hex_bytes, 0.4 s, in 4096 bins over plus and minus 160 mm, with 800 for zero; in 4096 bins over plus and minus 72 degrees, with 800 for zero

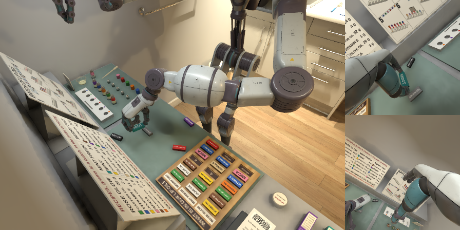R -277 236 710, 0 100 0, -71 0 -70, 119, tips 21 -13 152, 30 130 154, 6 130 155. L -187 694 620, -1 100 1, 87 0 48, 33, tips 22 -20 153, 22 -93 154, 9 -54 82. Camera 782, -3 71 70, 100 4 0

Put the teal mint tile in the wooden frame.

7FF8008008008008000008008008008008008008008008002BFA5D7F780580746DD888008008008008008008007E47DA
